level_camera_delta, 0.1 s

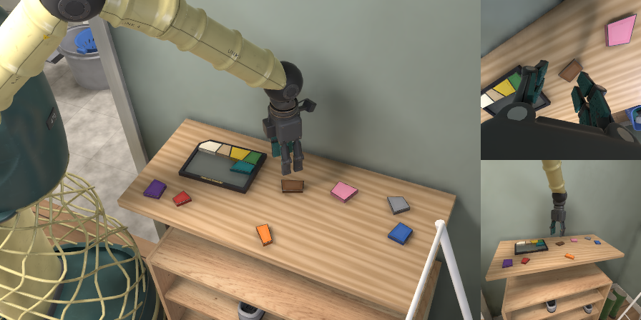R 14 994 989, 0 100 0, 30 0 -95, 55. Base. Camera 1076, -7 71 70, 100 10 0

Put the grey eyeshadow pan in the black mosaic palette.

R534498486500481500500 B500500500
